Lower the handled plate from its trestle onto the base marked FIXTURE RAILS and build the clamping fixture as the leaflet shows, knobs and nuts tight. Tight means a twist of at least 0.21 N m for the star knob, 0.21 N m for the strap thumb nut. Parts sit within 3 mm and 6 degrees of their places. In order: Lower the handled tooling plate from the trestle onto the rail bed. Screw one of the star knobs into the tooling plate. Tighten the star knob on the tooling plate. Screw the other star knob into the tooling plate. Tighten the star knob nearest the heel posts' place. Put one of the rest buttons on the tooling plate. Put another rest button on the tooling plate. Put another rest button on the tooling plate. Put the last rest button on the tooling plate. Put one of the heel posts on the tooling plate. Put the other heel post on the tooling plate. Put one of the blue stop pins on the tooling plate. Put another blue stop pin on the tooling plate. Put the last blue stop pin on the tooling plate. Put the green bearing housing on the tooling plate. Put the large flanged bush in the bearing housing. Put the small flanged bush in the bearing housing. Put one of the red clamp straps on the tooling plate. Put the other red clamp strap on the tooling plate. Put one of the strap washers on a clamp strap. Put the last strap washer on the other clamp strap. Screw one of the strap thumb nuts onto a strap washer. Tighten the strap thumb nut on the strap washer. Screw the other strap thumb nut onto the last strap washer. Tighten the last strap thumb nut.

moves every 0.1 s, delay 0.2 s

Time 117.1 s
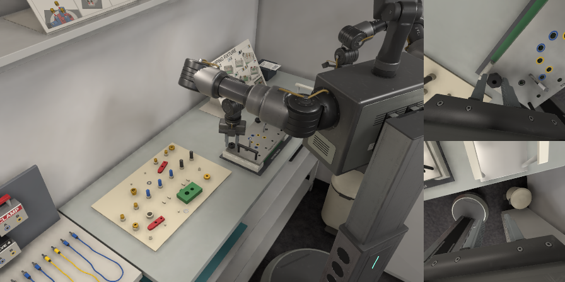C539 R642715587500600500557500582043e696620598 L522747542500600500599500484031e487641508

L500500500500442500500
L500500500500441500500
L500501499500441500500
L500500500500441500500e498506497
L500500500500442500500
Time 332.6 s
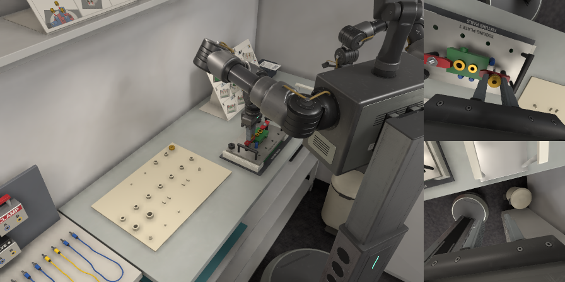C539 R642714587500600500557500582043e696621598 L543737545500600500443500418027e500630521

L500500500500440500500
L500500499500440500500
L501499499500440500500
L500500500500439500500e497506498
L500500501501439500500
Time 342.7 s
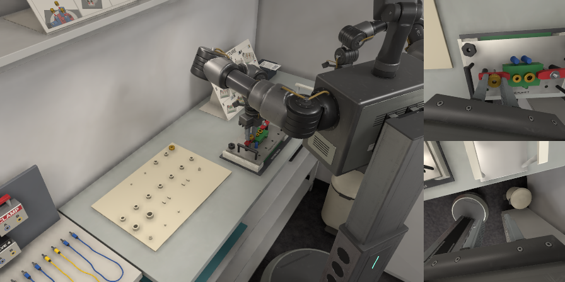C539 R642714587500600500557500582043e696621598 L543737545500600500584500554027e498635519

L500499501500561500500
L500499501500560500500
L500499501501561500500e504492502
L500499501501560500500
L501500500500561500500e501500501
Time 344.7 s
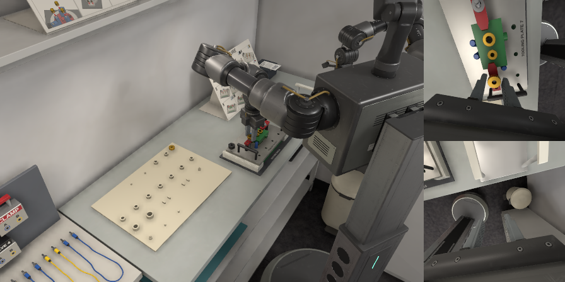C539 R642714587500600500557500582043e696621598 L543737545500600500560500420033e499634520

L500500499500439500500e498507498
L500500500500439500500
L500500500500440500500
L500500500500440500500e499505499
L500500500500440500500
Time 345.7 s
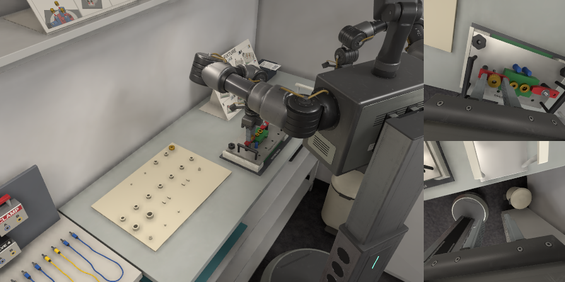C539 R642715587500600500557500582043e696621598 L543737545500600500541499591033e496641517

L500500500499439500500
L500500500500439500500e500499501
L500500500500439500500e501492502
L500499500500440500500
L501500499500440500500
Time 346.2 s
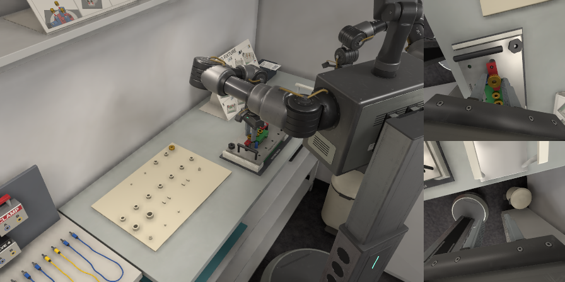C539 R642715587500600500557500582043e696621598 L543737545500600500442500581033e495643517

L500500499500443500500e498506499
L500500500500463500500
L500499501500484500500
hold
hold
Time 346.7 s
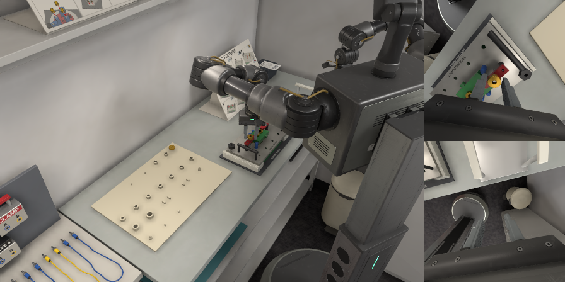C539 R642715587500600500557500582043e696621598 L543737545500600500400500502033e495643517

L500500499500523500486
L500500499500546500500e500495501
L499500500500560500500
L500500500500561500500e502493502
L500500500500561500500
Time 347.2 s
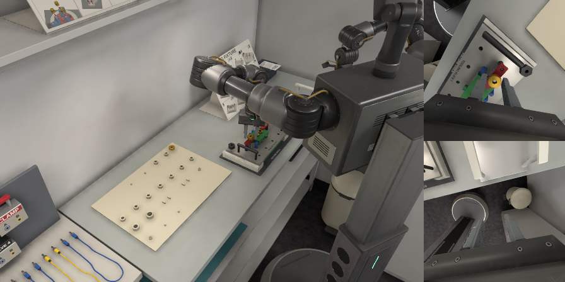C539 R642714587500600500557500582043e696621598 L543737545500600500404500527032e495642517

L500500500500561500500e502491502
L500500500500561500500
L500500500500561500500
L500500500500560500500
L500500500500560500500e504492503
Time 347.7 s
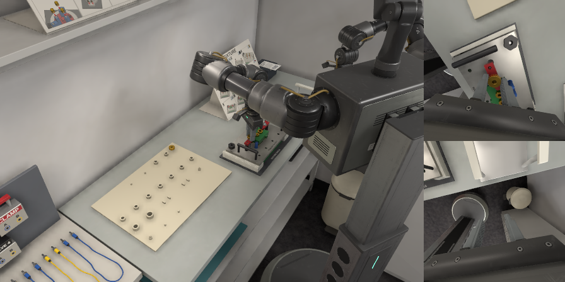C539 R642715587500600500557500582043e696621598 L543737545500600500476500597027e496639518

L500500500500561500500
L500500500500561500500
L500500500500561500500
L500500500500561500500e504492503
L500500500500561500500
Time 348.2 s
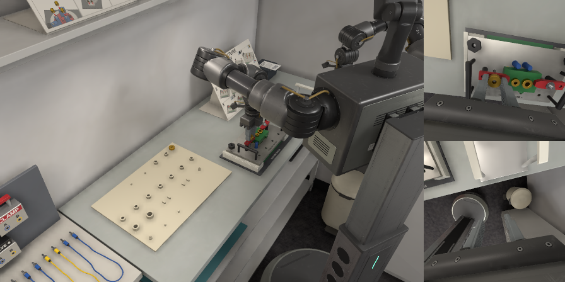C539 R642714587500600500557500582043e696621598 L543737545500600500571500570027e497636519

L500500500501560500500
L500500500501561500500e504492502
L500500500500561500500
L500500500500561500500
L500500500500561500500e498502499
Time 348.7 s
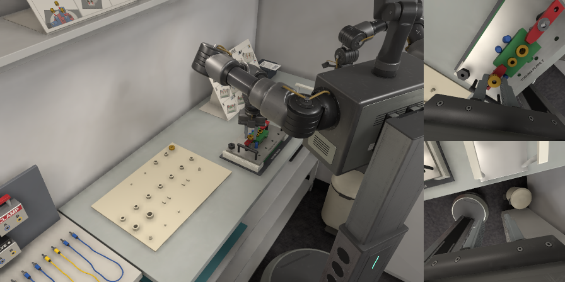C539 R642715587500600500557500582043e696621598 L543737545500600500597500474027e499632520

L500500500500561500500
L500500500500561500500
L500500500500561500500
L500500500500561500500e500501500
L500500500500561500500
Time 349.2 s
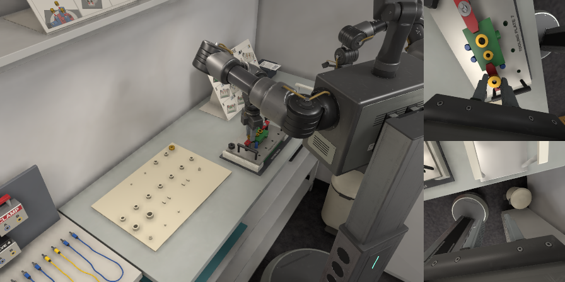C539 R642714587500600500557500582043e696621598 L543737545500600500525500403027e500631521

L500500500500554500515
L500500500500516500506
L500500500500475500500
L500500500500450500500
L500500500500444500500
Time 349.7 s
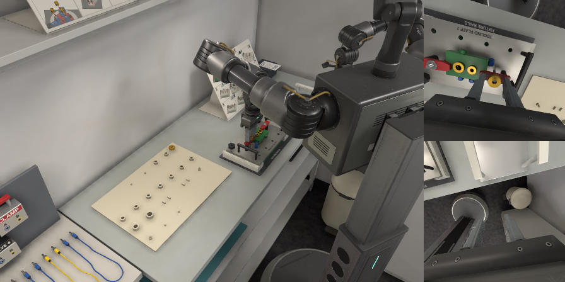C539 R642714587500600500557500582043e696621598 L543737545500600500445500416042e500631521

L500501499500444500500
L500500500500445500500
L500500500500444500500
L500500500500445500500
L500500500500445500500e499505499
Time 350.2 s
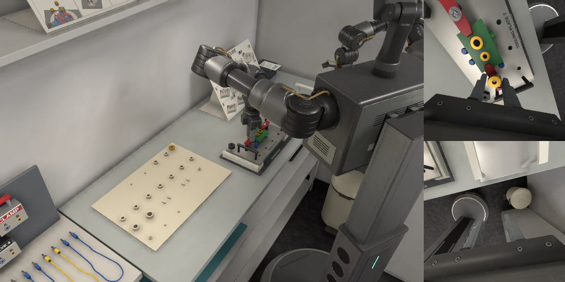C539 R642714587500600500557500582043e696621598 L543737545500600500532500405033e498635519

L500500499500444500500
L500500500500444500500
L500500500500451500486
L500500500500487500500
L500500500500526500500e501495501
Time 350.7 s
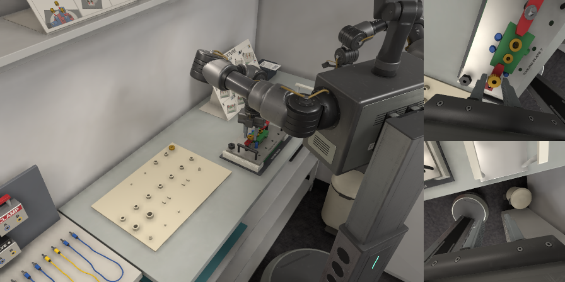C539 R642715587500600500557500582043e696620598 L543737545501600500596499471033e496638518

L500500500500550500500
L500500500500556500500
L500500500500557500500
L500500500501556500500e504492503
L500500500501556500500
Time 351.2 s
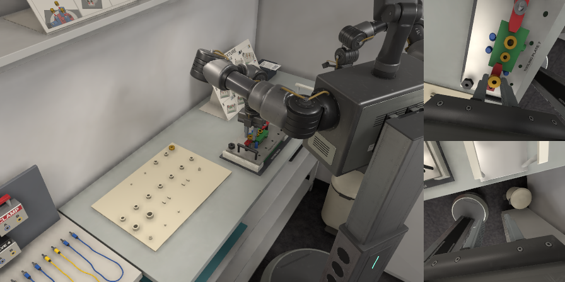C539 R642714587500600500557500582043e696621598 L543737545501600500581499441027e497637518

L500500500501555500500
L500500500500555501500
L500500500500551500500
L500500500500535500500
L500500500501517500500
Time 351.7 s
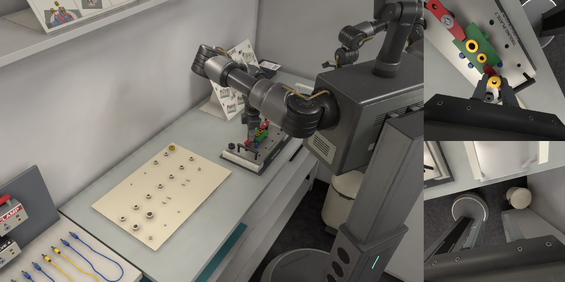C539 R642715587500600500557500582043e696621598 L543737545500600500500500400028e498634520

hold
hold
hold
L500500500500511500490e503494502
L500500500500519500500
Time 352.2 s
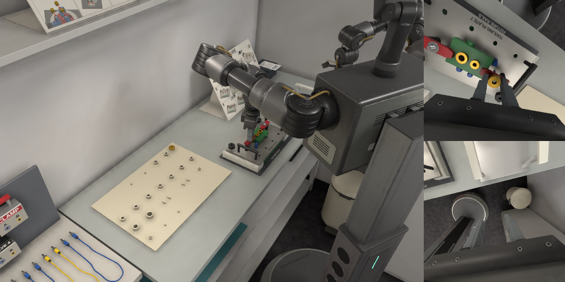C539 R642714587500600500557500582043e696621598 L543737545500600500469500405027e499633520

L500500500500517500500
L500500500500508500500
hold
hold
L500500500500501500514
